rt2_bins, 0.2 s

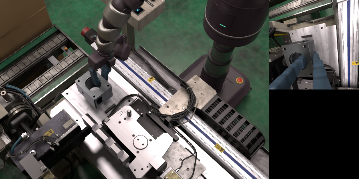R 723 -164 130, 21 0 -98, -98 0 -21, 24. Camera 1096 478 1365, -31 -36 -88, -72 69 -3

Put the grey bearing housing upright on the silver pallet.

0 128 128 121 128 128 128 255
